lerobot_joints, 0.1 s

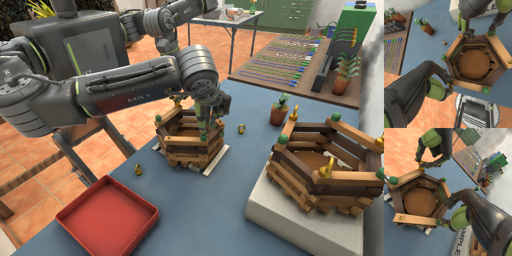R joints 90 15 -79 60 115 -79 -57, 539 1 148, 1 -1 -100, -19 98 -1, 33, tips 15 23 125, 23 71 125, 7 71 126, -10 40 66, -22 39 60. L joints 111 29 -97 117 95 -94 127, 379 71 152, -27 -23 -93, -71 -61 35, 7, tips 13 -33 124, 23 -50 123, 6 -60 123, -10 -42 57, -22 -41 52. Torso joints 388. Base. Camera 758 -377 482, -46 64 -62, 83 56 -3
{"right_j1.pos": 90.0, "right_j2.pos": 15.4, "right_j3.pos": -79.4, "right_j4.pos": 60.4, "right_j5.pos": 114.7, "right_j6.pos": -78.6, "right_j7.pos": -57.3, "right_grip.pos": 34, "right_thumb_x.pos": 15.0, "right_thumb_y.pos": 23.0, "right_thumb_z.pos": 124.5, "right_index_x.pos": 23.4, "right_index_y.pos": 71.1, "right_index_z.pos": 125.2, "right_middle_x.pos": 6.6, "right_middle_y.pos": 71.0, "right_middle_z.pos": 125.7, "right_ring_x.pos": -9.7, "right_ring_y.pos": 40.0, "right_ring_z.pos": 66.0, "right_little_x.pos": -21.6, "right_little_y.pos": 39.3, "right_little_z.pos": 59.9, "left_j1.pos": 110.6, "left_j2.pos": 28.8, "left_j3.pos": -97.4, "left_j4.pos": 117.1, "left_j5.pos": 94.5, "left_j6.pos": -94.4, "left_j7.pos": 127.0, "left_grip.pos": 7, "left_thumb_x.pos": 12.8, "left_thumb_y.pos": -33.4, "left_thumb_z.pos": 123.7, "left_index_x.pos": 22.7, "left_index_y.pos": -50.1, "left_index_z.pos": 123.5, "left_middle_x.pos": 6.1, "left_middle_y.pos": -60.1, "left_middle_z.pos": 123.2, "left_ring_x.pos": -9.9, "left_ring_y.pos": -42.0, "left_ring_z.pos": 57.1, "left_little_x.pos": -21.9, "left_little_y.pos": -41.3, "left_little_z.pos": 51.9, "t1.pos": 388.1, "forward.pos": 0.0, "left.pos": 0.0, "turn_left.pos": 0.0}

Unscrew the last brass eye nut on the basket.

{"right_j1.pos": 89.1, "right_j2.pos": 15.7, "right_j3.pos": -79.5, "right_j4.pos": 60.7, "right_j5.pos": 114.7, "right_j6.pos": -78.1, "right_j7.pos": -57.5, "right_grip.pos": 37, "right_thumb_x.pos": 18.3, "right_thumb_y.pos": 21.4, "right_thumb_z.pos": 125.2, "right_index_x.pos": 23.4, "right_index_y.pos": 71.5, "right_index_z.pos": 125.3, "right_middle_x.pos": 6.6, "right_middle_y.pos": 70.9, "right_middle_z.pos": 125.8, "right_ring_x.pos": -9.7, "right_ring_y.pos": 40.0, "right_ring_z.pos": 66.2, "right_little_x.pos": -21.4, "right_little_y.pos": 39.1, "right_little_z.pos": 59.3, "left_j1.pos": 110.6, "left_j2.pos": 29.2, "left_j3.pos": -97.6, "left_j4.pos": 116.9, "left_j5.pos": 94.2, "left_j6.pos": -94.6, "left_j7.pos": 126.6, "left_grip.pos": 33, "left_thumb_x.pos": 15.3, "left_thumb_y.pos": -21.6, "left_thumb_z.pos": 124.2, "left_index_x.pos": 23.8, "left_index_y.pos": -69.8, "left_index_z.pos": 125.1, "left_middle_x.pos": 6.1, "left_middle_y.pos": -71.3, "left_middle_z.pos": 125.9, "left_ring_x.pos": -10.0, "left_ring_y.pos": -40.6, "left_ring_z.pos": 62.9, "left_little_x.pos": -20.8, "left_little_y.pos": -39.5, "left_little_z.pos": 56.8, "t1.pos": 387.8, "forward.pos": -0.1, "left.pos": -0.1, "turn_left.pos": 0.0}
